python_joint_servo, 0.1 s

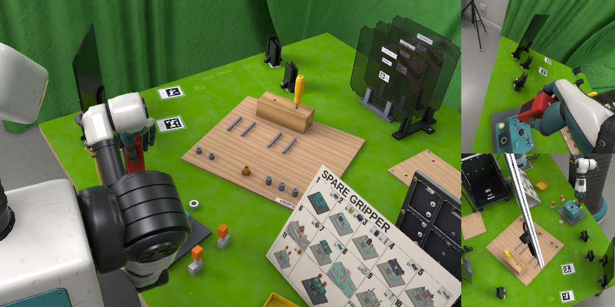R joints 21 1 109 -10 -95 13, 503 -267 276, -2 0 -100, 95 -30 -2, 36, tips 14 22 124, 21 72 126, 4 74 126, -12 62 121, -28 67 109. Torso joints 457. Base. Camera -435 -99 1088, 69 -31 -66, -39 -92 3
arm.servo_j([0.370, 0.017, 1.903, -0.169, -1.664, 0.234])
arm.gripper.move(0.036)
arm.move_thumb(0.014, 0.022, 0.124)
arm.move_index(0.021, 0.072, 0.126)
arm.move_middle(0.004, 0.074, 0.126)
arm.move_ring(-0.012, 0.062, 0.121)
arm.move_little(-0.028, 0.067, 0.109)
torso.move(0.457)
base.move(0.000, 0.000, 0.000)

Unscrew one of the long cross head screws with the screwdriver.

arm.servo_j([0.374, 0.018, 1.908, -0.170, -1.668, 0.232])
arm.gripper.move(0.021)
arm.move_thumb(0.019, 0.061, 0.109)
arm.move_index(0.020, 0.048, 0.118)
arm.move_middle(0.004, 0.059, 0.121)
